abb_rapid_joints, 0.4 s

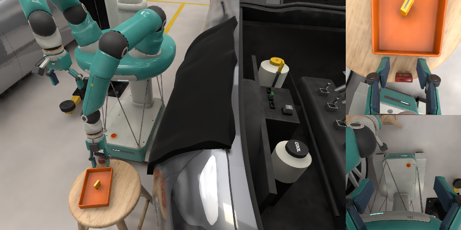R joints -25 36 110 -26 45 45, 436 -45 490, 0 0 -100, 0 -100 0, 96. L joints -8 84 84 -98 28 118, 561 74 182, 31 11 -94, 31 -95 0, 46. Torso joints 416. Camera 985 483 952, -71 -15 -69, -21 98 1
T_ROB_R: MoveAbsJ [-24.7,36.2,110.2,-25.9,45.3,45.0], vmax, fine, tool0;
T_ROB_R: g_MoveTo 96.0;
T_ROB_L: MoveAbsJ [-7.9,83.5,84.2,-98.2,27.9,118.0], vmax, fine, tool0;
T_ROB_L: g_MoveTo 46.0;
Set_torso [416.0];

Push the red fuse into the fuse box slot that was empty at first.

T_ROB_L: MoveAbsJ [-6.7,76.3,81.4,-46.7,30.2,66.4], vmax, fine, tool0;
